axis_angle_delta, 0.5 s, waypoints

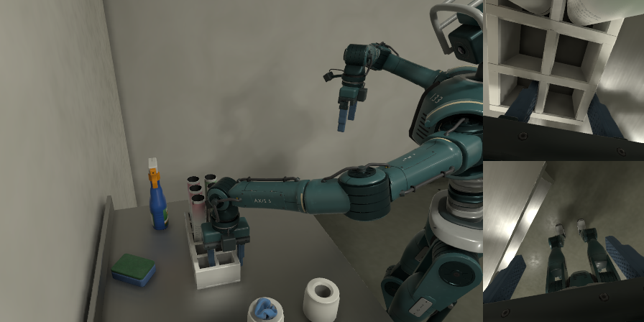R 353 8 281, 0 0 -100, 0 -100 0, 110. L 487 529 44, 0 0 -100, -71 -70 0, 61. Camera 131 1067 668, 44 -77 -46, -86 -50 0

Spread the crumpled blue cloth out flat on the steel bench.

right position: 0.0 0.0 0.0
left position: 0.0 0.0 0.0; rotation: 0.82 0.09 0.56 0.9; gripper: 7.7
